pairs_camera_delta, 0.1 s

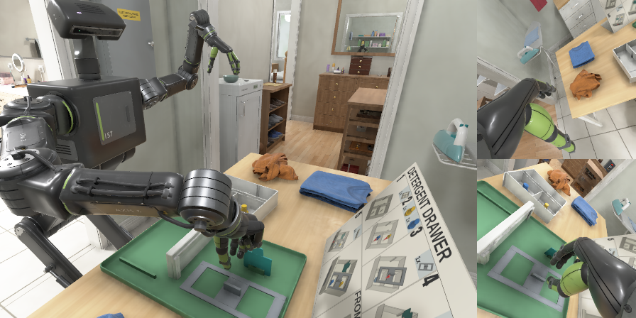R -13 195 529, -2 92 38, 47 -33 82, 22, tips 15 29 124, 23 65 125, 6 66 126, -10 40 66, -21 39 60. L -68 -368 1115, -2 92 39, -95 -14 28, 96, tips 15 12 123, 21 -106 124, 4 -106 125, -13 -107 122, -28 -104 102. Base. Camera 487, 2 -92 -39

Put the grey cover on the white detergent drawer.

R: position x=+0 y=+5 z=+1 rotation rx=-0.1 ry=+0.1 rz=+0.1 grip=-1 thumb thumb_x=+0 thumb_y=+0 thumb_z=+0 index index_x=+0 index_y=+0 index_z=+0 middle middle_x=+0 middle_y=+0 middle_z=+0 ring ring_x=+0 ring_y=+0 ring_z=+0 little little_x=+0 little_y=+0 little_z=+0 | L: position x=+0 y=+0 z=+0 | base forward=+0 left=+0 turn_left=+0.0
